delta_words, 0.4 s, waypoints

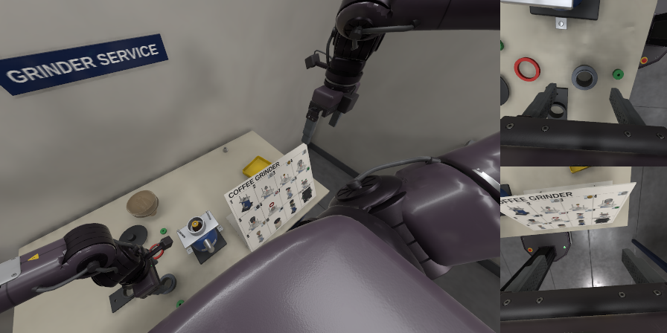R 193 288 367, 0 100 0, 79 0 62, 110. L -286 618 67, 0 100 0, 62 0 -78, 78. Base. Camera 751, 0 77 64, 100 0 0

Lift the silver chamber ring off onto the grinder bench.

R right 1 away 1 tipaway 0 L right 35 up 90 away 56 tipaway 0 B500500500
